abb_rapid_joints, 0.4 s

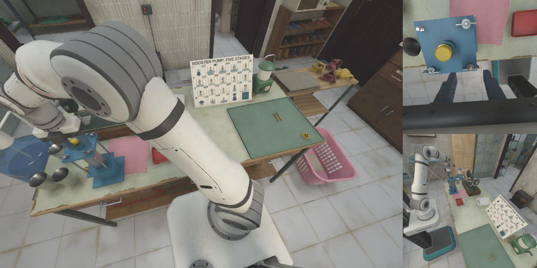R joints -53 29 89 0 62 56, 408 456 318, 0 0 -100, -5 -100 0, 45. Torso joints 580. Base. Camera -7 129 801, 56 -17 -81, -30 -96 0
MoveAbsJ [-52.7,29.2,88.6,-0.1,62.2,55.6], vmax, fine, tool0;
g_MoveTo 44.8;
Set_torso [580.0];
Set_base [0.0,0.0,0.0];

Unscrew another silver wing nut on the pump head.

MoveAbsJ [-52.7,30.1,90.2,-0.1,59.7,55.0], vmax, fine, tool0;
g_MoveTo 44.4;
Set_base [0.1,0.0,0.0];
